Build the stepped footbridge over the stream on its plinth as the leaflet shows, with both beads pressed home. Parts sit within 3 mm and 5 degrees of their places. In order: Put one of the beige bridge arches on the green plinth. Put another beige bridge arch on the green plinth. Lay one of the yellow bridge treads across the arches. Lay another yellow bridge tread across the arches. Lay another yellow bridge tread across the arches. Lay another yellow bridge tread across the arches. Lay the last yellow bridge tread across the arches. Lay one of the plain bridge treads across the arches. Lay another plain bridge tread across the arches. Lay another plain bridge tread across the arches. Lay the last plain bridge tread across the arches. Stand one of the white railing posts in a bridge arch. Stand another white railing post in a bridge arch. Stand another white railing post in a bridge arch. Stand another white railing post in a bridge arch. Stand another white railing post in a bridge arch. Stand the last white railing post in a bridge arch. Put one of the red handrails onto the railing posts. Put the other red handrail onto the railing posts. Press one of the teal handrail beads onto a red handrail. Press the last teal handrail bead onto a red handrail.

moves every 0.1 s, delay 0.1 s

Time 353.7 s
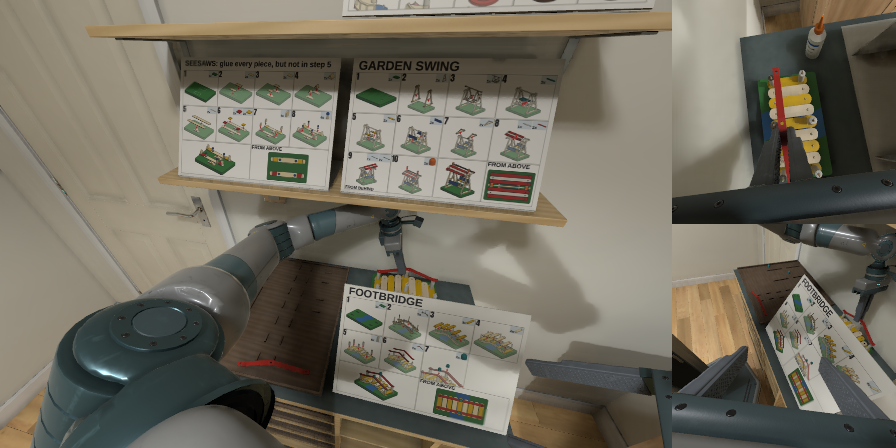C535 R566598282447571547567500574113e644596194 L559654396532594493478500402011e458597370 E542536

L500498499
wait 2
L500499501
L500499504500501500500
L499498506
L499498506
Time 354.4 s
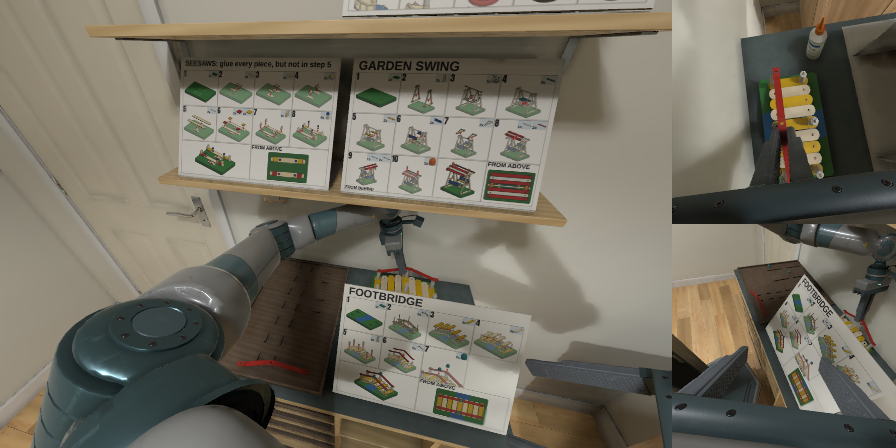C535 R566598282447571547567500574113e644596194 L559653397532594492477500403011e459597370 E542536

L499499505
L500499504
L500500503
L500500502
L499501501
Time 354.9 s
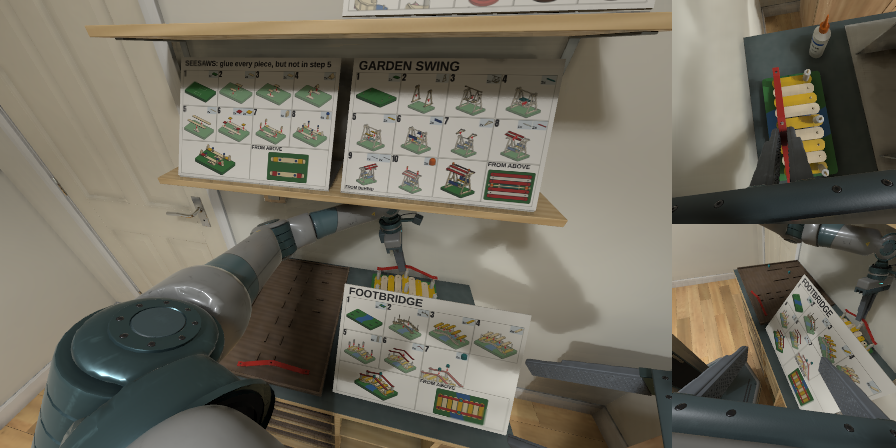C535 R566598282447571547567500574113e644596194 L559654399532594492477500403011e460596370 E542536

L499500500
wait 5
L499499499
hold
hold
L499500499
L499501498
hold
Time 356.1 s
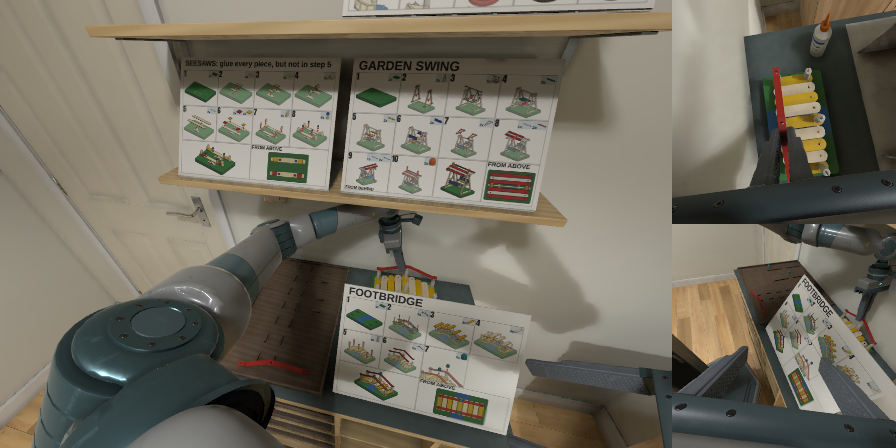C535 R566598282447571547567500574113e644596194 L559654400532594492477500403011e460596370 E542536

L499501499
hold
hold
hold
L500499499501499499500
hold
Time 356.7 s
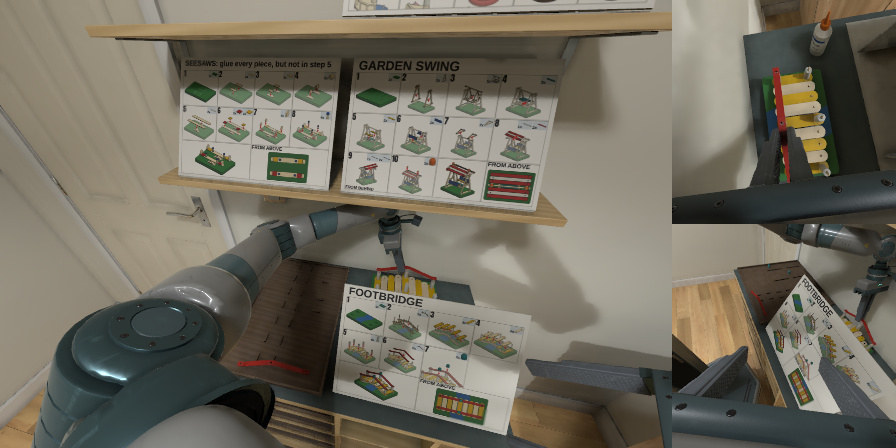C535 R566598282447571547567500574113e644596193 L559655399532594492477500403011e459597370 E542536

hold
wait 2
L500499499
L501499499
hold
L500500499
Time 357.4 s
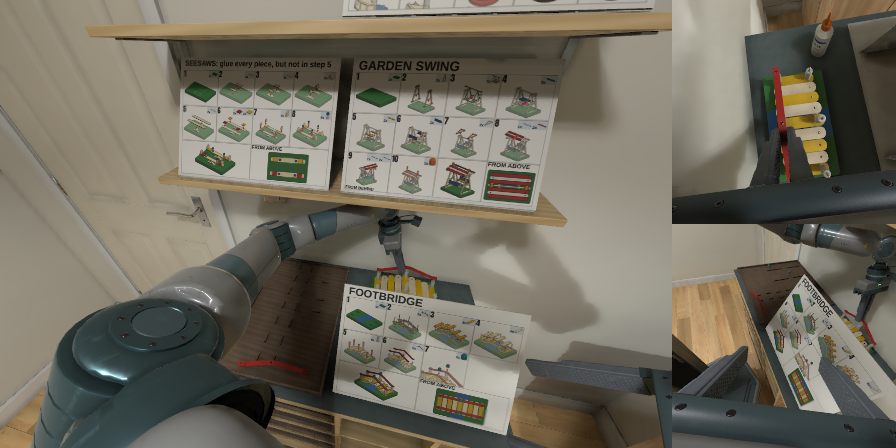C535 R566598282447571547567500574113e644596194 L559655399533594493478501402011e459597370 E542536

hold
L499501499
hold
L500501499
hold
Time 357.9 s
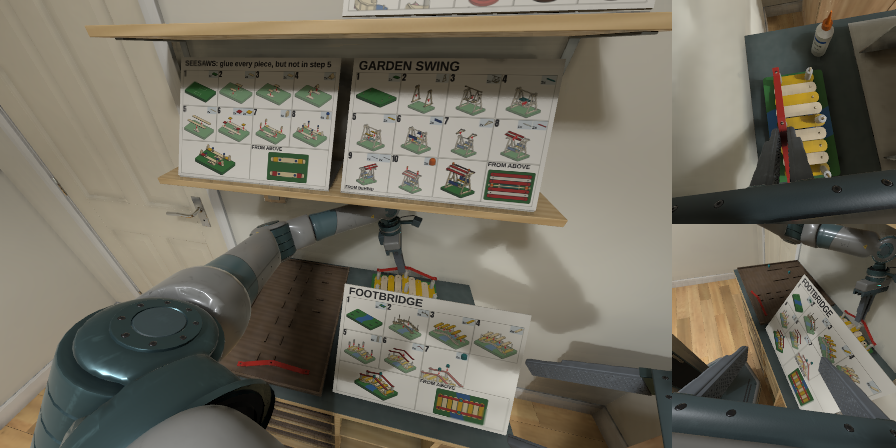C535 R566598282447571547567500574113e644596194 L559655400533594493478501402011e459597370 E542536

L500500499
hold
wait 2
L499499499499500500500
hold
L499500499
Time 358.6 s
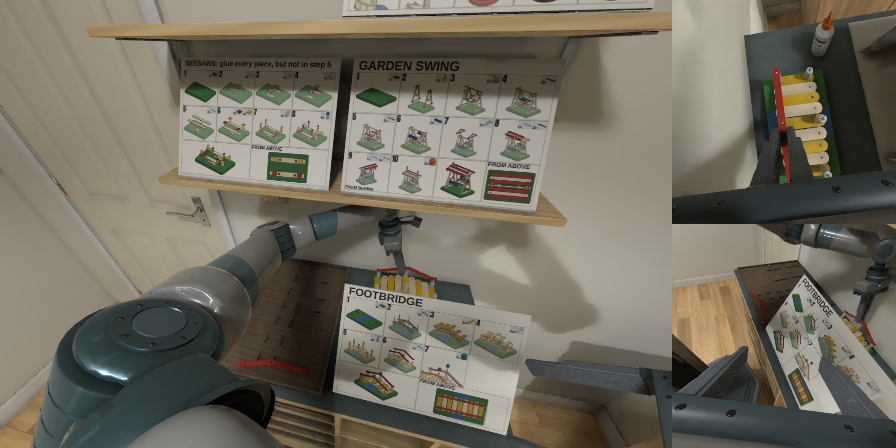C535 R566598282447571547567500574113e644596194 L559656400533594493478500402011e459597369 E542536

hold
L499501499
L499501499
L499501499
hold
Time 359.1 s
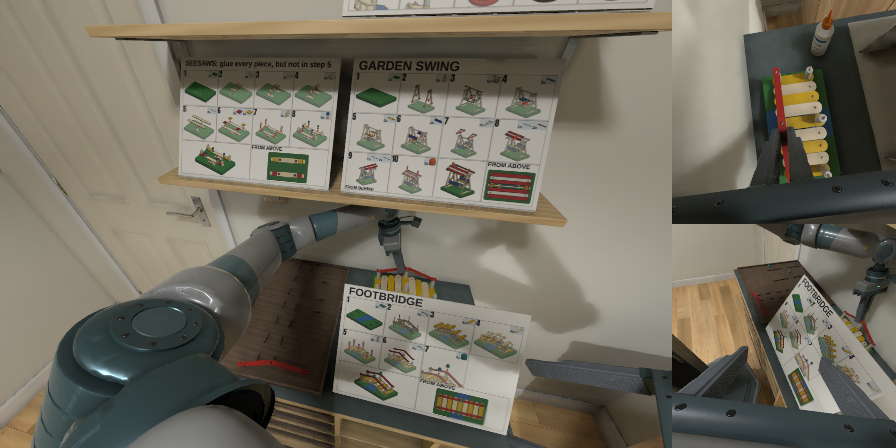C535 R566598282447571547567500574113e644596194 L559656400533594492478500402011e459598369 E542536

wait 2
L500500499
L500501499501500501500
hold
L499502499
hold
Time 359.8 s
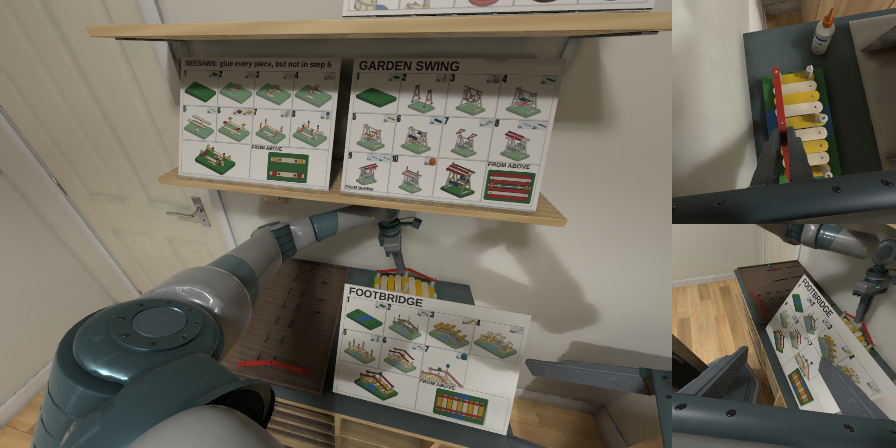C535 R566598282447571547567500574113e644596194 L559657399532594493478500402011e460598369 E542536

L499501499
L500501499
hold
L500500499
hold
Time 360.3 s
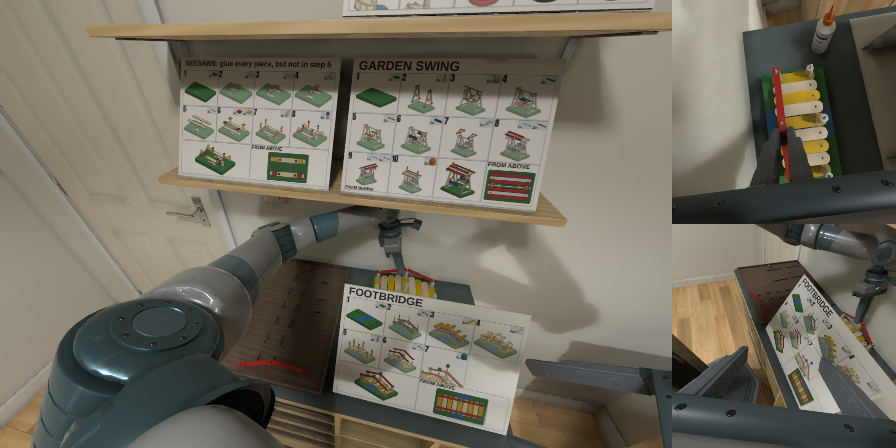C535 R566598282447571547567500574113e644596194 L559658399532595493478500402011e460598369 E542536

hold
L499499499500500500514
L499499499500500500512
L499498499
L499498499
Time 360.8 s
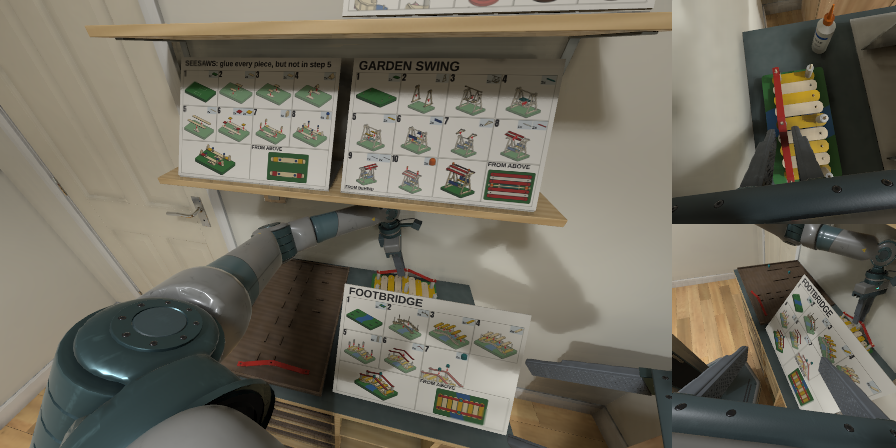C535 R566598282447571547567500574113e644596194 L559658399532594493478500402024e460598369 E542536

hold
hold
L499497499
L499493499
L499488499
L498483499
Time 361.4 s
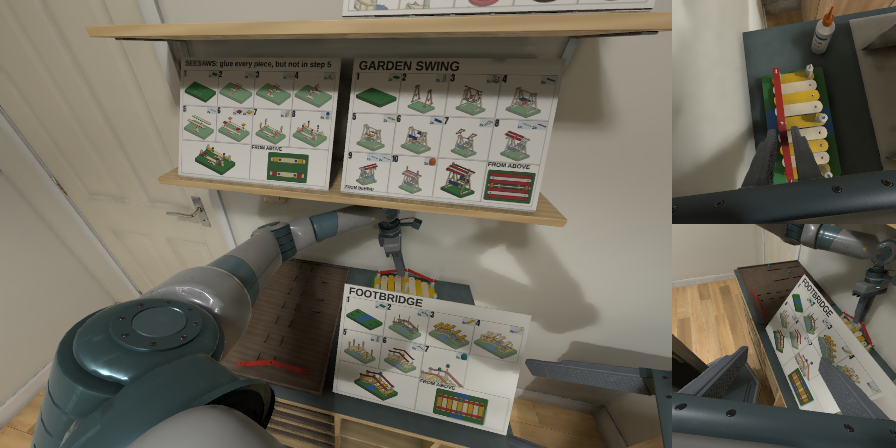C535 R566598282447571547567500574113e644596193 L559657399532594493478500402023e460598369 E542536

L497484499
hold
hold
hold
hold
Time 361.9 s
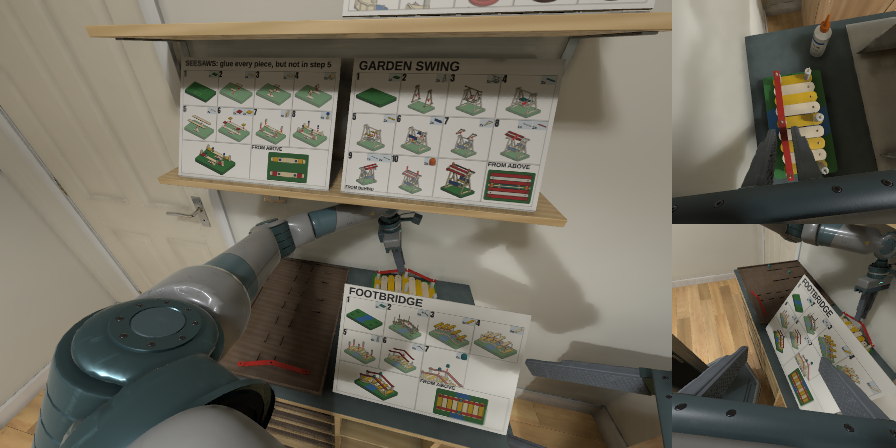C535 R566598282447571547567500574113e644596194 L559653399532594493478500402023e459596370 E542536

L490498496
L480497493
L465496488
L453497486
L443500488
L437504493
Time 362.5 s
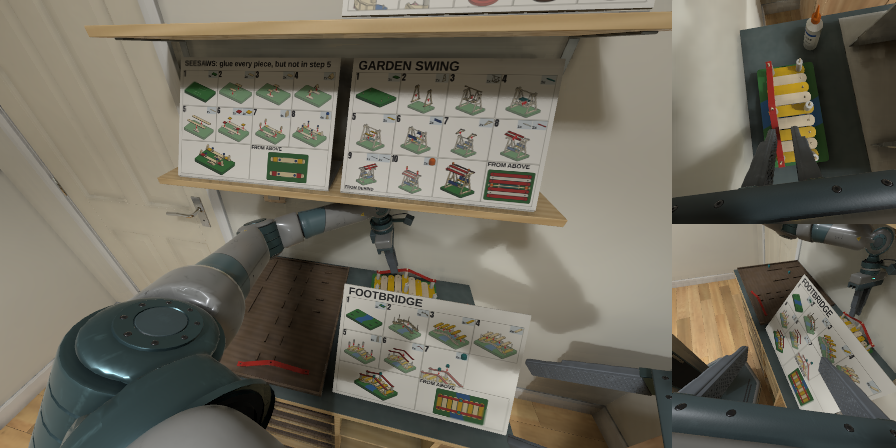C535 R566598282447571547567500574113e644596193 L547652396532594494478501402023e444595369 E542536

L433507497
L430509498
L430509497
L430508494
L432508488
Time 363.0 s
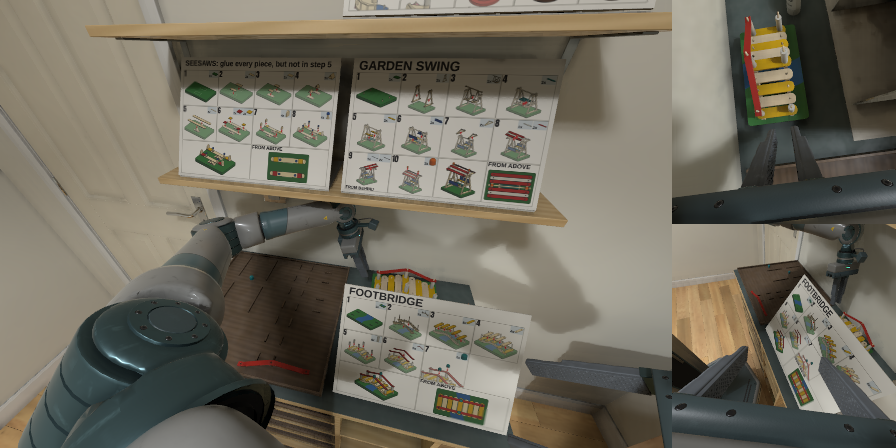C535 R566598283447571547567500574113e644596193 L523655395532594494478501402023e423591366 E542536

L433509482
L434509477
L435508472
L440507464499499500500
L445505456499497500500
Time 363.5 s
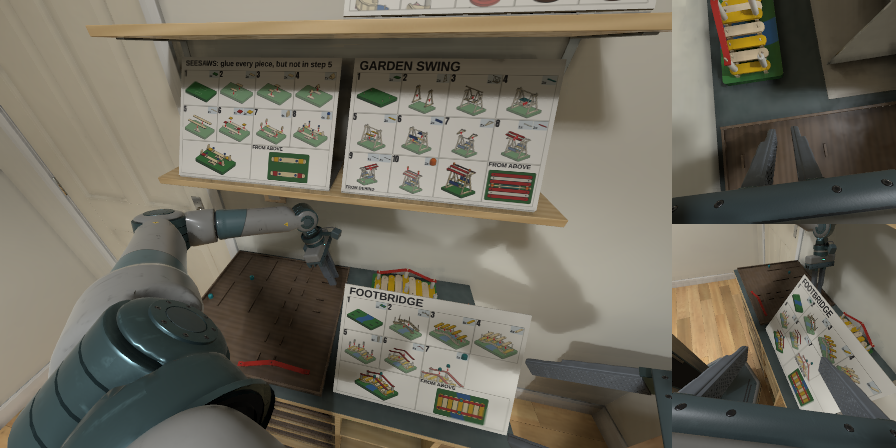C535 R566598283447571547567500574113e645596193 L494659388532594494478501402023e395575356 E542536

L451504449499496500500
L455504444499495500500
L458504442499495500500
L459504441499495501500
L460503441499496501500
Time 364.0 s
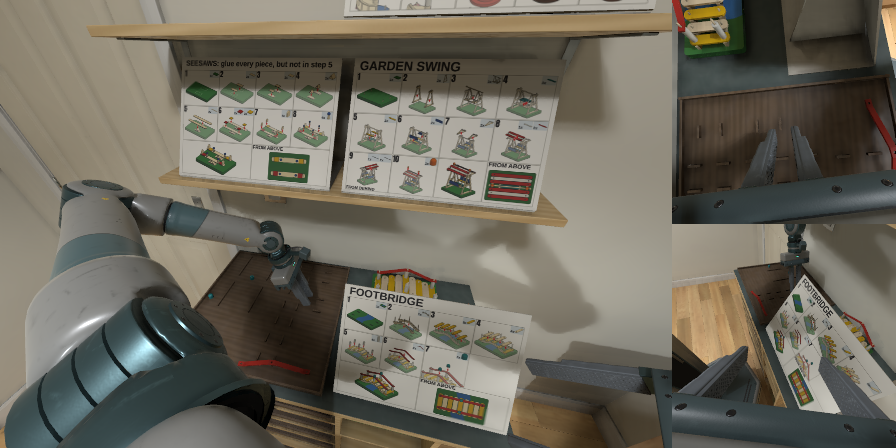C535 R566598283447571547567500574113e645596194 L476662371533594495484501401023e384557350 E542536

L461503441499497500500
L463505441e492465487
L464507441
L469507445
L473505452
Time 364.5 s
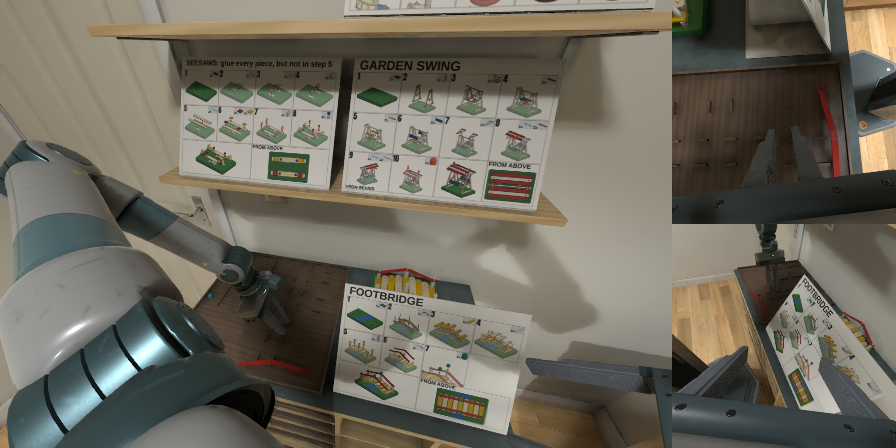C535 R566598283447571547567500574113e645596194 L460664348533594496488500401023e380539344 E542536

L479503461
L484503469
L488502476
L491502482
L494501488
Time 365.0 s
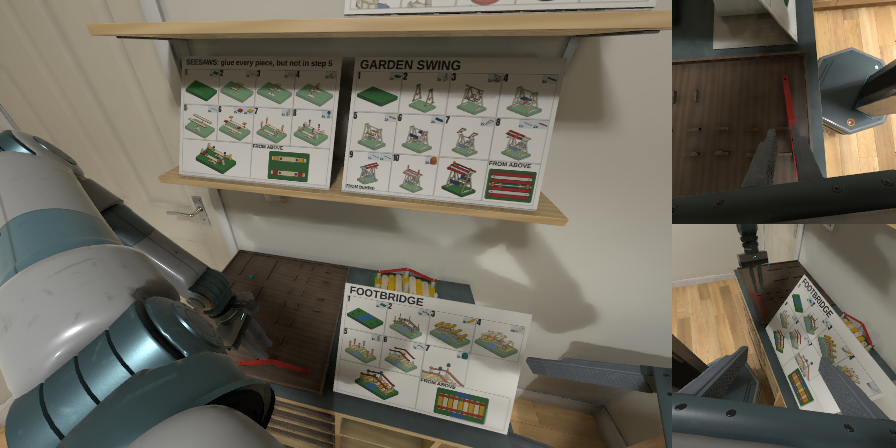C535 R566597283447571547567500574113e645595194 L452665333533594496488500401023e377535341 E542536

L497500493
hold
hold
hold
L500506498
L500513498501499501500
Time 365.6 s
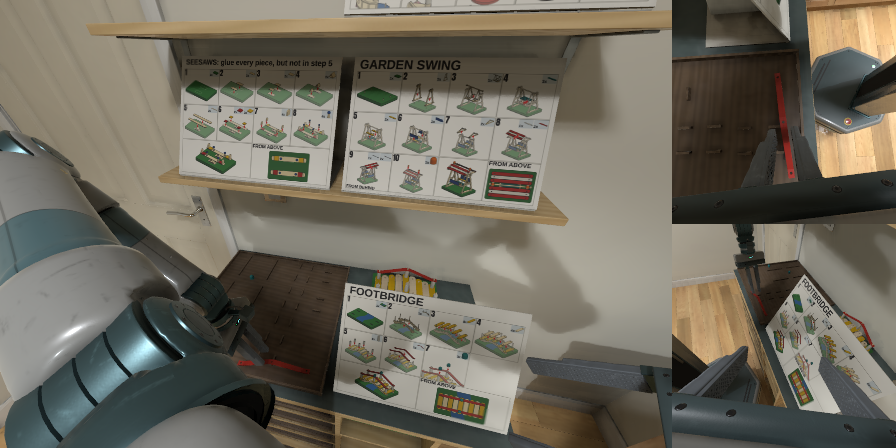C535 R566597283447571547567500574113e645595194 L450666330533594496488500401023e377535340 E542536

L501517498
L501516498
L501513498
L500511498
L500509498
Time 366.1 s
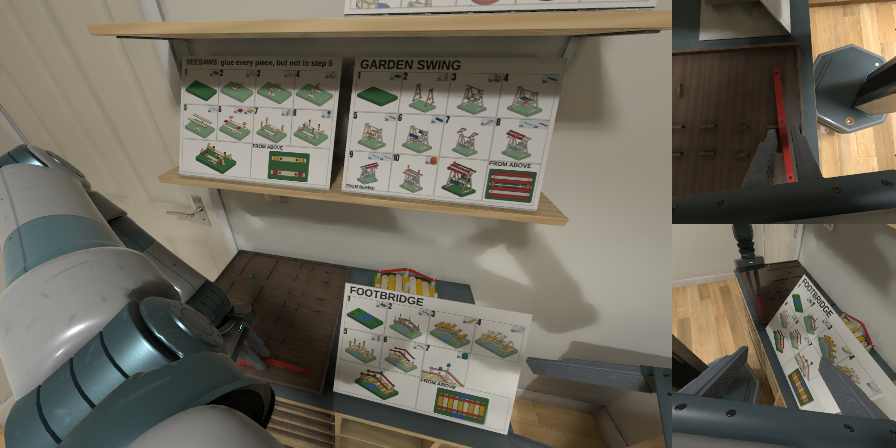C535 R566597283447571547567500574113e645595194 L451671330532595496488500401023e377541341 E542536

L500507499
L500504499
hold
hold
hold
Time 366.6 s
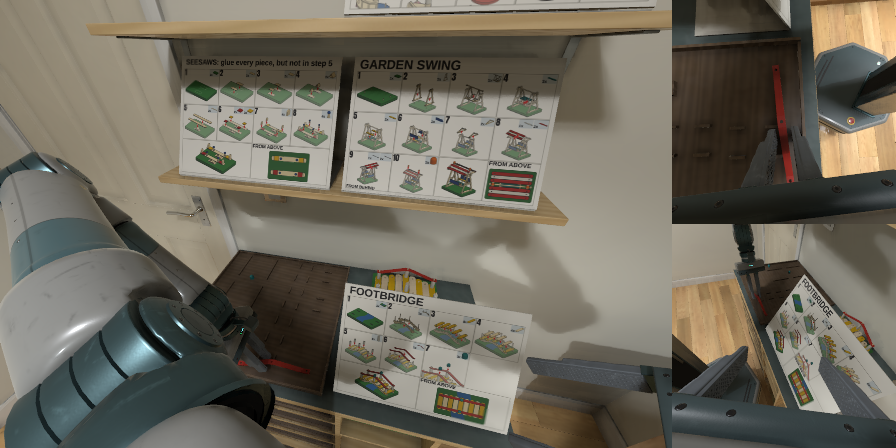C535 R566597283447571547567500574113e645595194 L451674330532595497488500401023e377544342 E542536

L500499498500500500494
hold
L500499499500500500494
L500499499
L500499499500500500497
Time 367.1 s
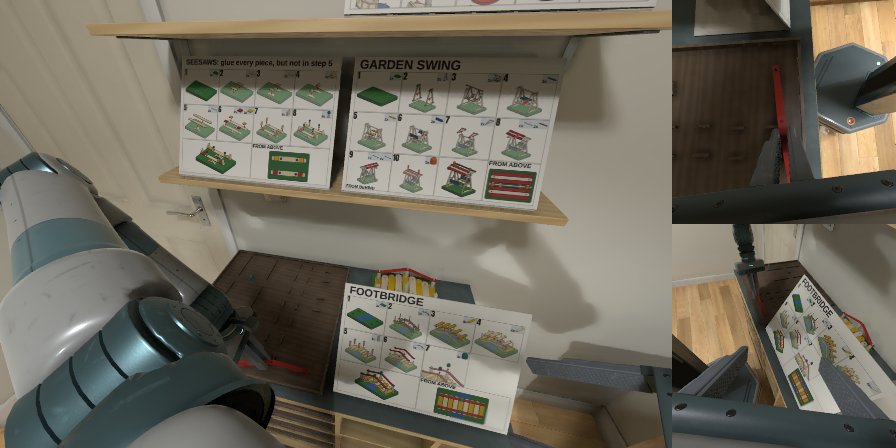C535 R566597283447571547567500574113e645595194 L451674330532595496488500401011e377544342 E542536

hold
L500499499500500500497
L500499499500500500497
L500499499500500500497
L500499499500500500497
L500499499500500500497
L500499498501500500497
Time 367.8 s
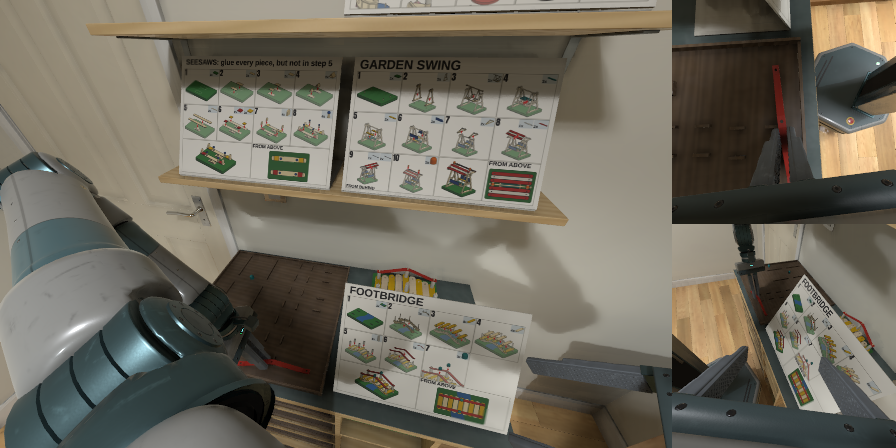C535 R566597283447571547567500574113e645595194 L451674330532595496489500401011e377544342 E542536

L500499498501500500497
L500499498500500500497
L500499499500500500497
L500499499500500500497
L500499499500500500497
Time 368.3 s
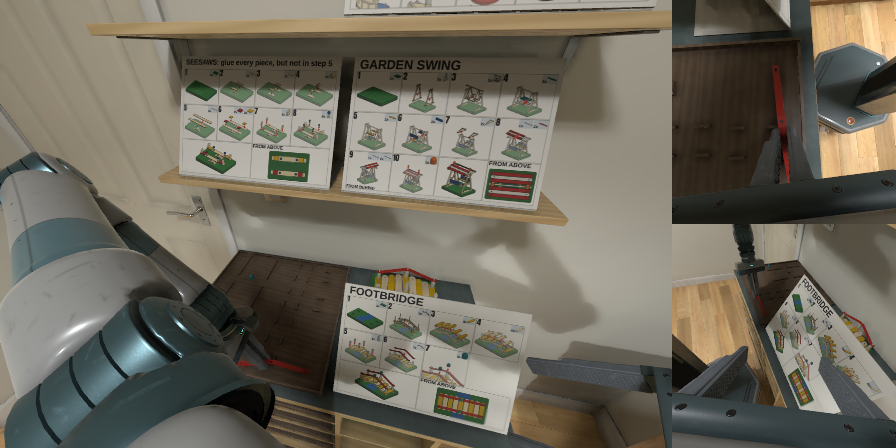C535 R566597283447571547567500574113e645595194 L451674330532595496488500401011e377544342 E542536

L500499499500500500497
L500499499500500500497
L500499499500500500497
L500499498500500500497
L500499498500500500497
L500500498500500500497
L500500498500500500497
L500500498501500500497
L500499498501500500504
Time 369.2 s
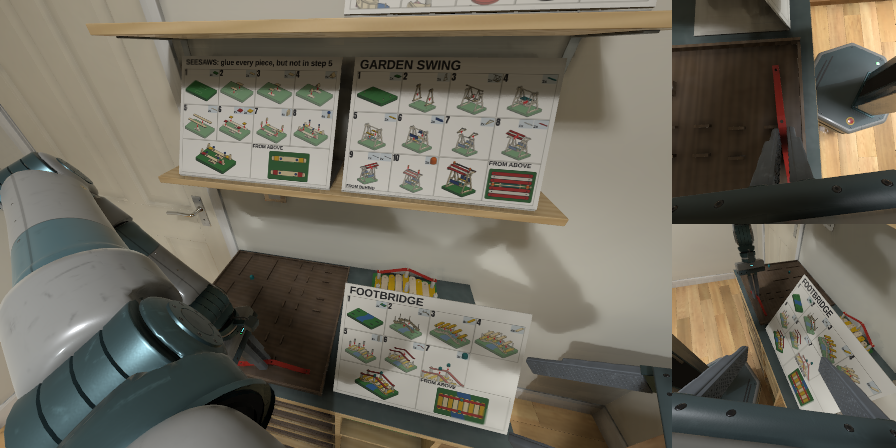C535 R566597283447571547567500574113e645595194 L451674330532595496489500401011e377544342 E542536

hold
hold
hold
L500490498
L500481500500501500500
L502473512500502500500
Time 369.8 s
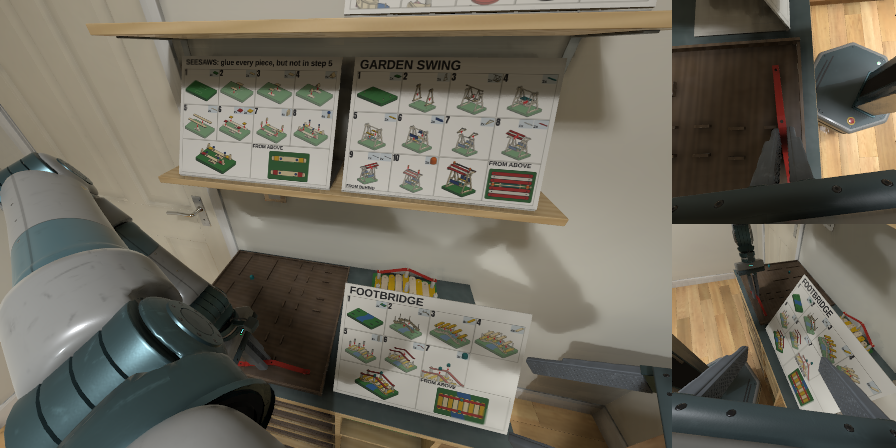C535 R566597283447571547567500574113e645595194 L451674329532595497488500401011e377544342 E542536

L505472526500504500500
L511476543500505500500
L516483555500506500500
L519489563500506500500
L520492566501506500500
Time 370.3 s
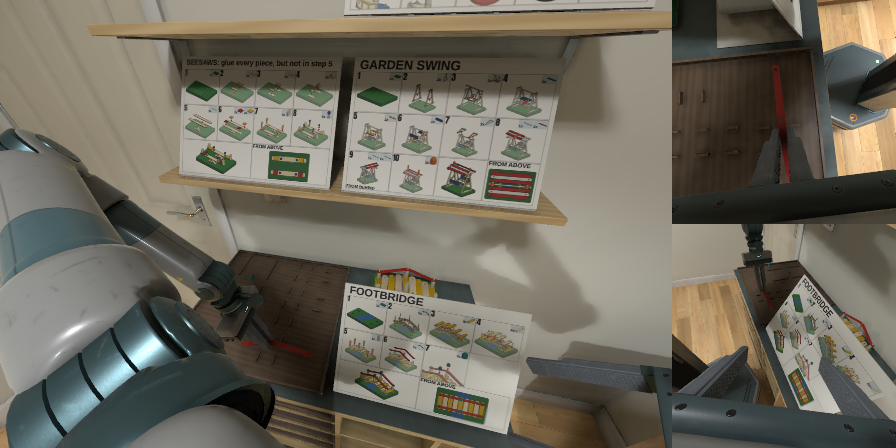C535 R566597283447571547567500574113e645595195 L453665341531595495483500401011e379535343 E542536

L522493565501504499500
L524494563
L526495563
L528495562
L534494559
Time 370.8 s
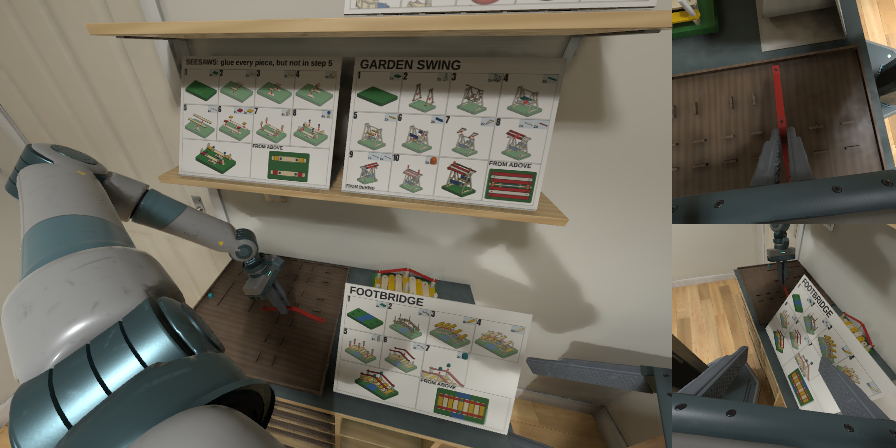C535 R566597283447571547567500574113e645595194 L462663367531595493478500402011e382543347 E542536

L540492555
L548490550
L552489547
L556487542
L559486536
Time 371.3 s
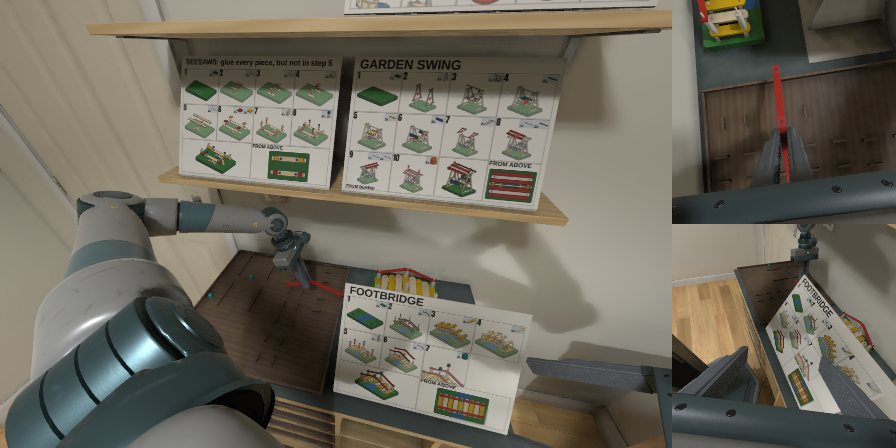C535 R566597283447571547567500574113e645595194 L479660390531595493478500402011e389568352 E542536

L562484527
L564484519
L566485508
L568488499
L569491491
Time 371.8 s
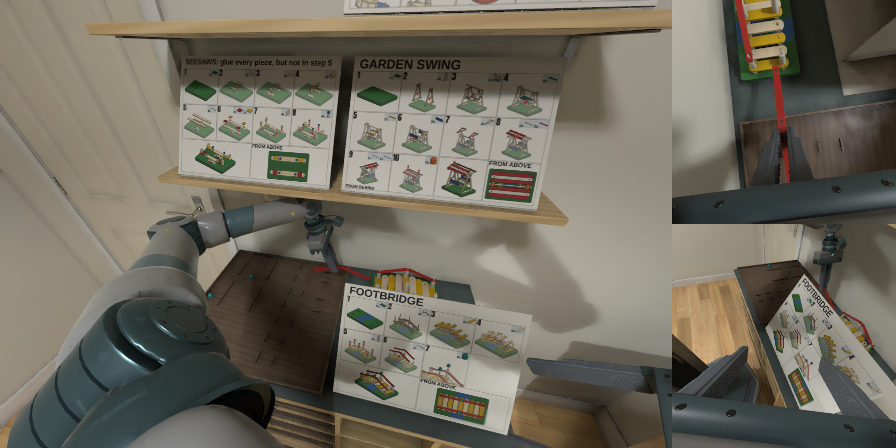C535 R566597283447571547567500574113e645595194 L506654401531595493478500402011e414590362 E542536

L569494487
L568494485
L566494484
L563495483
L558497482
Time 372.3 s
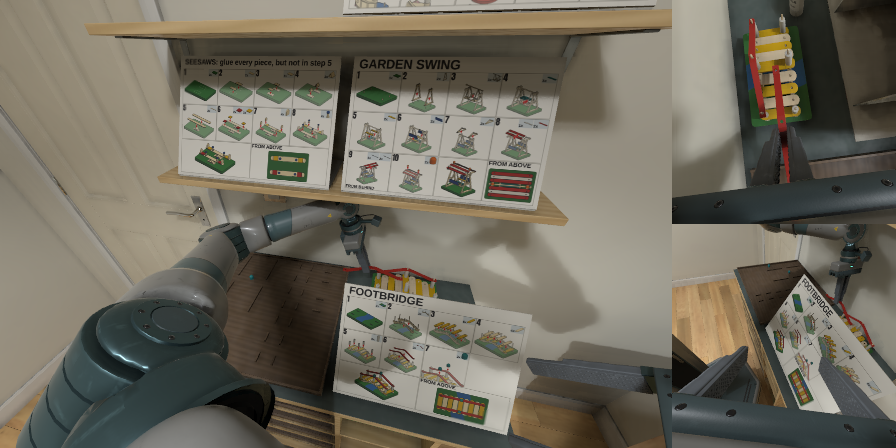C535 R566597283447571547567500574113e645595194 L530652397531595494478501402011e432597366 E542536

L550499482
L541501483
L531502486
L524502488
L518503490
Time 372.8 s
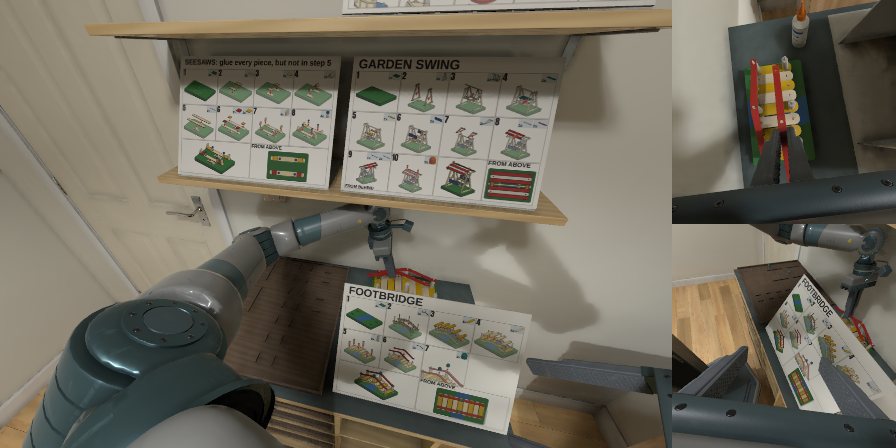C535 R566597283447571547567500574113e644595194 L550652390531595494478501402011e449601367 E542536

L514502492
hold
L504499497
hold
hold
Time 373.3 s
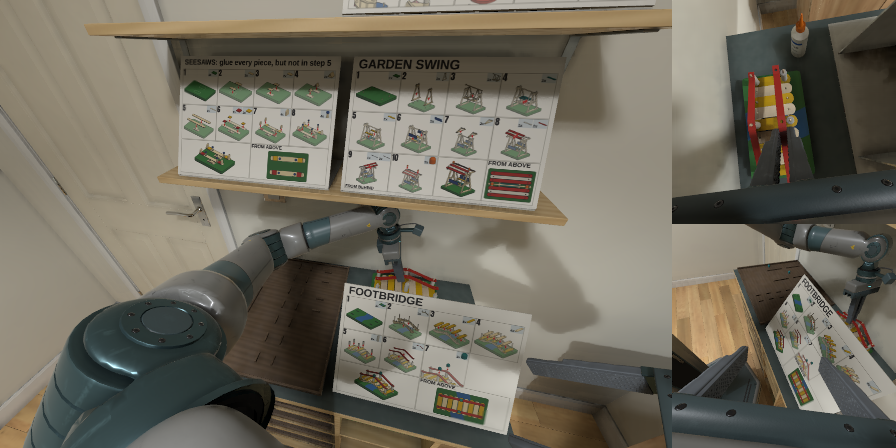C535 R566597282447571547567500574113e644595194 L555654387531595494478501402011e454602367 E542536

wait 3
L499499500
hold
hold
L499499498
L499499495500501500500
L499499493
L499499493
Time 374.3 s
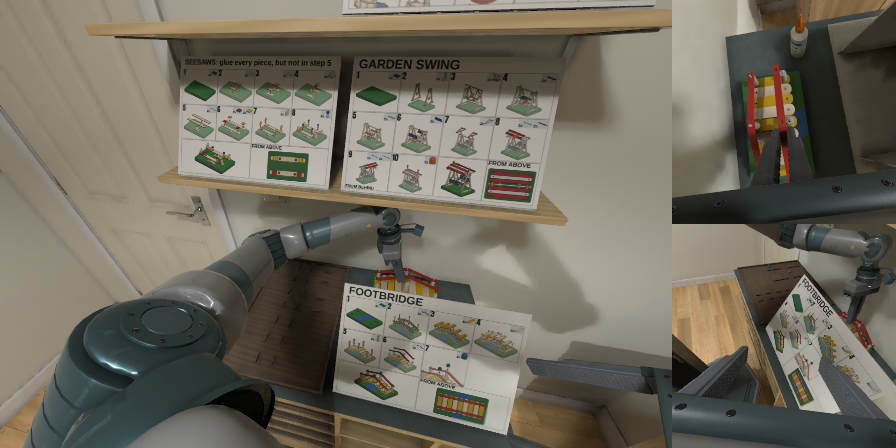C535 R566597282447571547567500574113e644595194 L555654387531595494478501403011e454602367 E542536

L499499493
L498500494
hold
L498501497
hold
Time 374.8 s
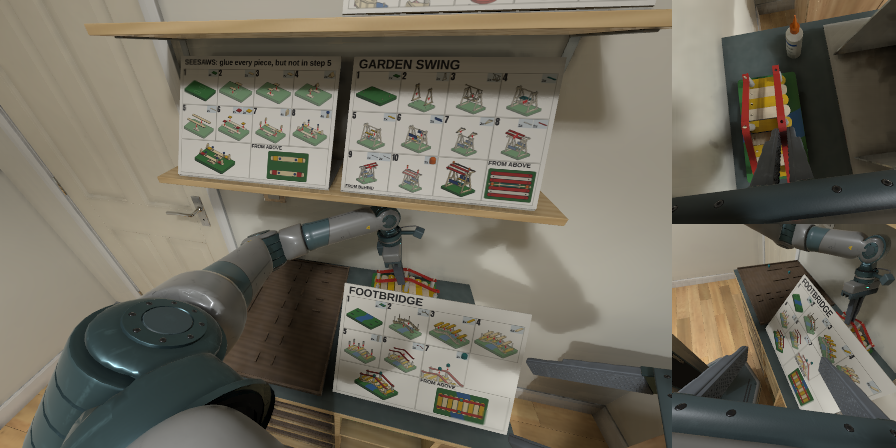C535 R566597283447571547567500574113e645595194 L555654385531595494477501403011e453603367 E542536

hold
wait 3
L499500498
L499500497
hold
L500500498
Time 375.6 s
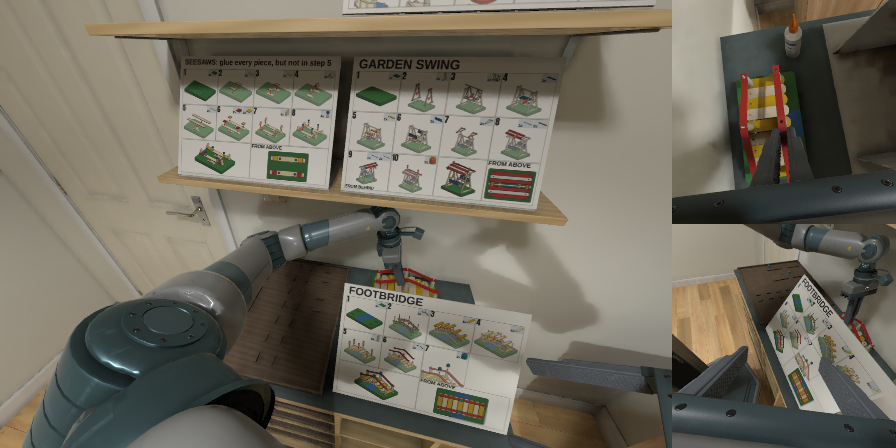C535 R566597282447571547567500574113e644595194 L555654384531595494477501403011e453603367 E542536

hold
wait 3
L500500499499500500500
L500501499
L500501499
L500501499
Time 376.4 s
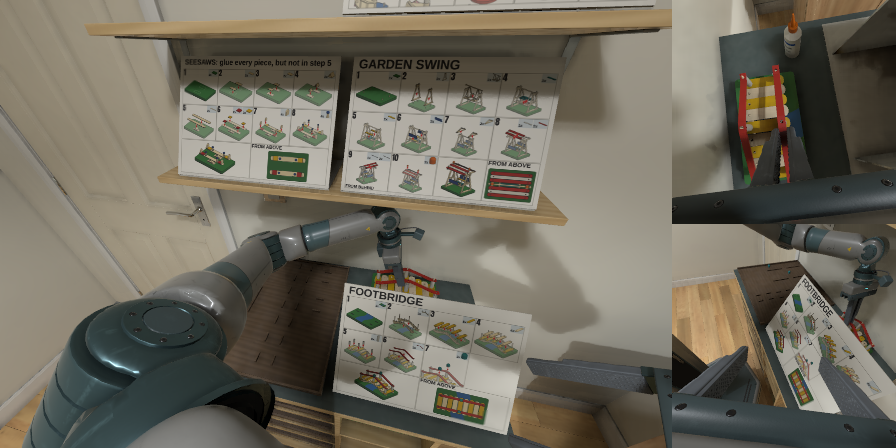C535 R566597283447571547567500574113e645595194 L555655384531595493477500403011e453603366 E542536

L499501499
L499501499
L499501499
hold
hold
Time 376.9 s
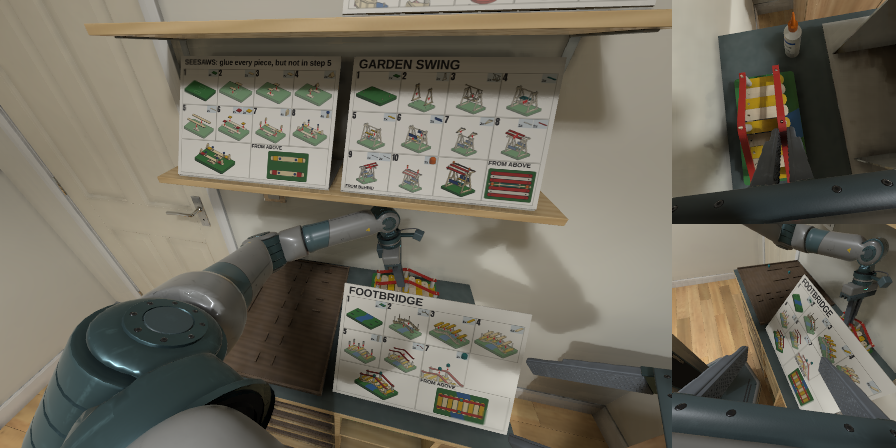C535 R566597282447571547567500574113e645595194 L555656384531595493477500403011e453604366 E542536

hold
L500500499
L500501499501499499500
hold
L499502500
hold
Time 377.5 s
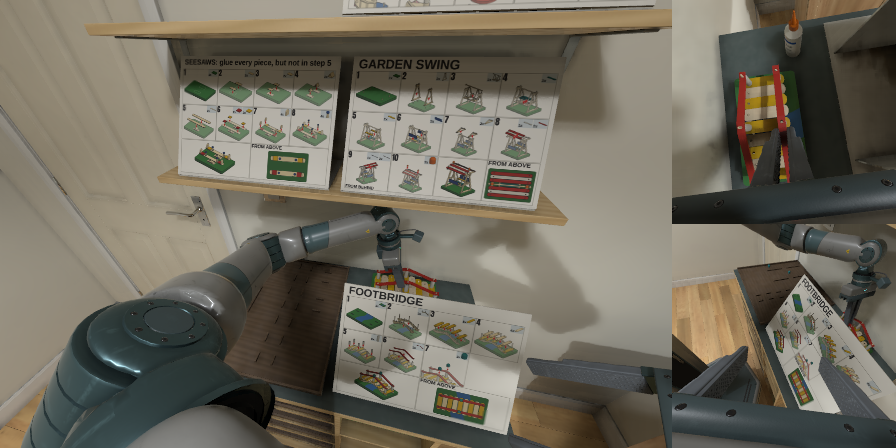C535 R566597282447571547567500574113e644595194 L555657384532595494478501402011e452604366 E542536

L499502499
hold
L499502499
hold
L500501499
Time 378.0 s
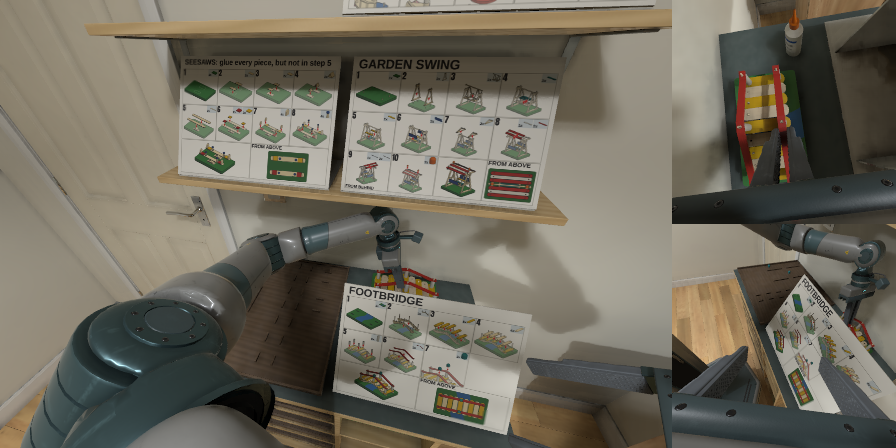C535 R566597283447571547567500574113e644595194 L555657384532595494478501402011e452605366 E542536

hold
L500500499
hold
hold
L499499499500500500516
hold
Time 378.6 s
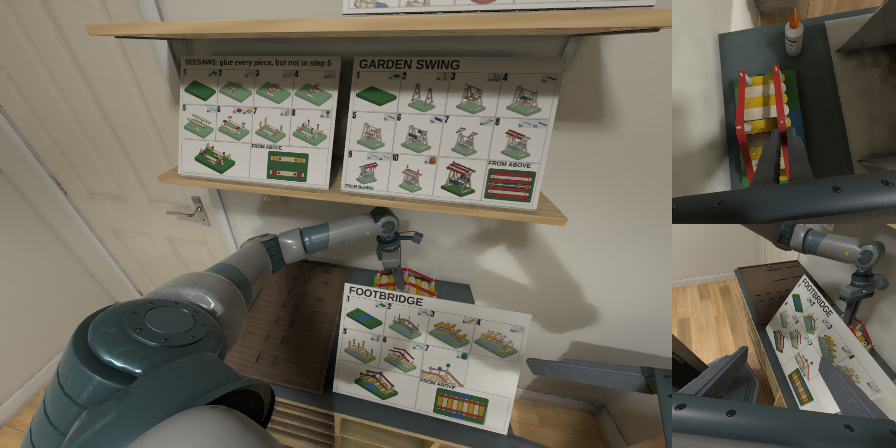C535 R566597283447571547567500574113e645595194 L555658384532595494478501402026e452605366 E542536

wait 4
L499496499
L499491499
L499486499
L498482500
L497483500
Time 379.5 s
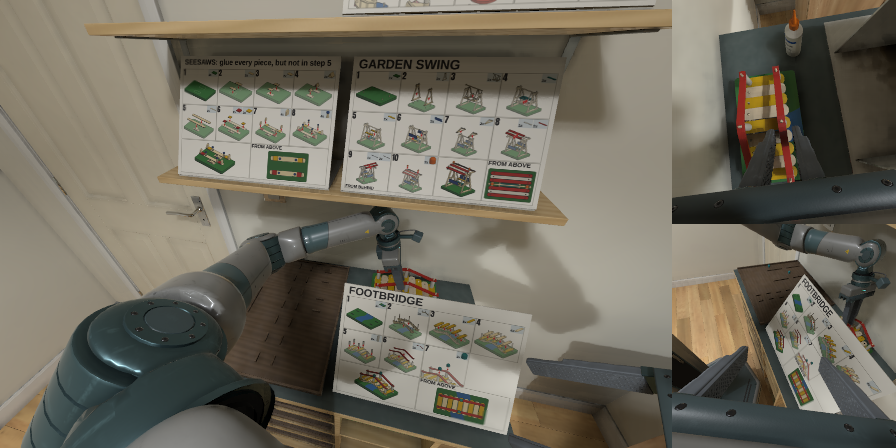C535 R566597283447571547567500574113e645595194 L555656384532595494478501402027e452604366 E542536

L498488500
hold
L499497499
hold
hold
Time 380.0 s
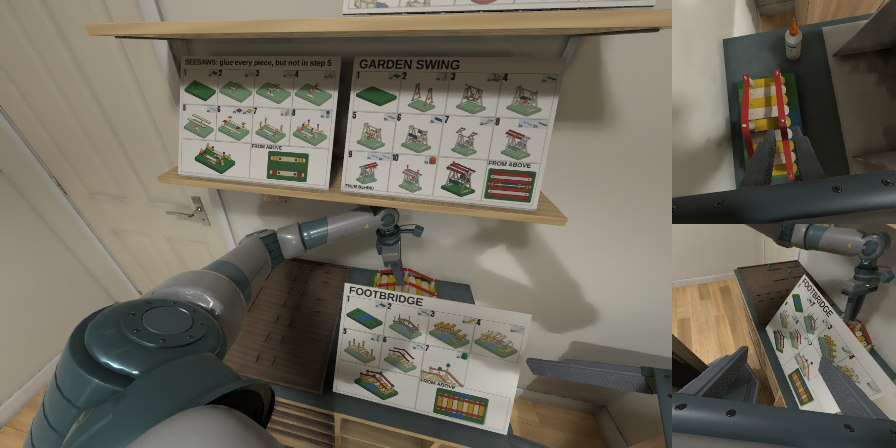C535 R566597283447571547567500574113e644595194 L555652384532595494478501402027e452602367 E542536

L490500502
L480501504
L464503506
L452504507
L442505509
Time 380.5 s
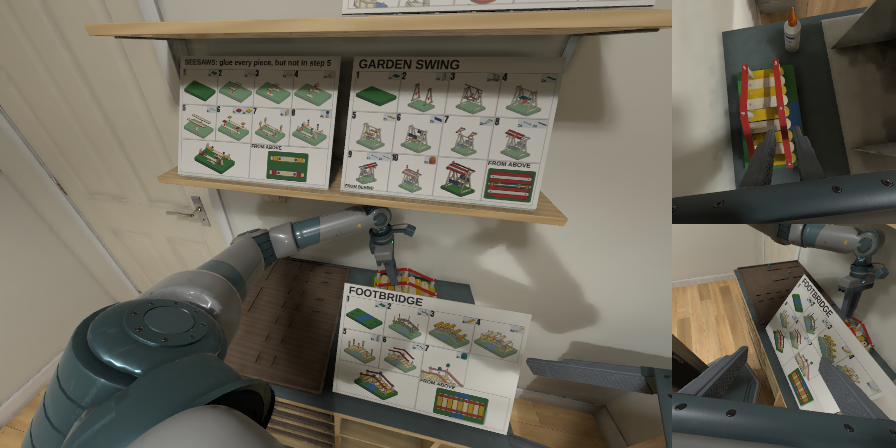C535 R566597282447571547567500574113e644595194 L545653386532595494478501402027e443601367 E542536

L436506509
L433506507499500499500
L432508505
L431509505499500498500
L431510506
